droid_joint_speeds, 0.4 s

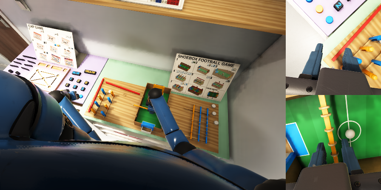R joints -37 14 78 0 -92 -52, 434 48 74, 0 0 -100, 100 -1 0, 32. L joints 58 -7 119 11 -84 -20, 328 538 195, 40 30 -87, 60 -80 0, 40. Torso joints 802. Base. Camera 93 18 909, 46 13 -88, 28 -96 0

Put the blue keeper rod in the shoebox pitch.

[0.20, -0.14, 0.43, 0.00, -0.29, 0.23, 0.66, 0.00, 0.00, 0.01, 0.00, 0.00, 0.00, 0.57, 0.000, 0.000, 0.000, 0.000]
